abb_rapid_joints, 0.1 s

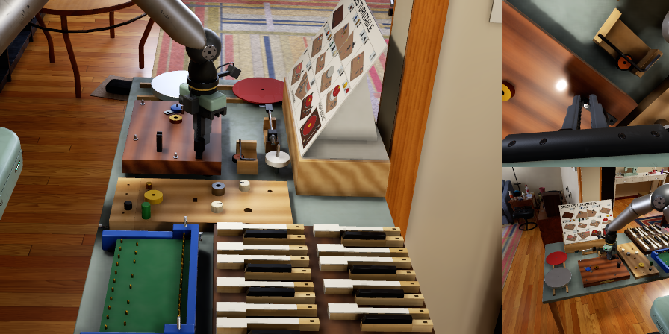R joints -36 43 -10 95 10 43 -21, 524 270 826, 0 0 -100, 67 -74 0, 13. Torso joints 485. Base. Camera 544 -1274 1673, 5 86 -51, 100 -3 5
MoveAbsJ [-36.0,42.8,-9.7,95.3,9.8,42.7,-20.7], vmax, fine, tool0;
g_MoveTo 12.7;
Set_torso [484.7];
Set_base [0.0,0.0,0.0];

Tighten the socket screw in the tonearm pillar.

MoveAbsJ [-32.1,42.2,-3.8,95.8,4.0,42.2,-44.3], vmax, fine, tool0;
g_MoveTo 21.7;
